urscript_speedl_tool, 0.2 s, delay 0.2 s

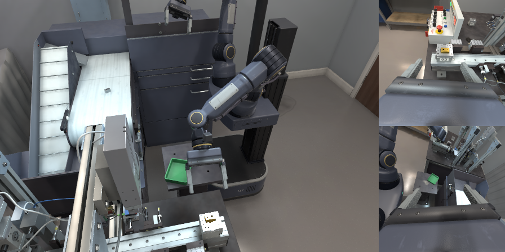R -59 433 1185, -4 55 -84, -87 -43 -25, 110. L 53 664 437, 12 52 -85, -99 1 -14, 98. Camera 1660, -1 67 74, 100 1 0

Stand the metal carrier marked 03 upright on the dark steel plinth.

speedl(in_tool([0.001, -0.001, 0.000, 0.00, 0.00, 0.00]), a=5) # right
rq_move(0) # right
speedl(in_tool([-0.023, 0.002, 0.066, 0.00, 0.00, 0.00]), a=5) # left
rq_move(28) # left
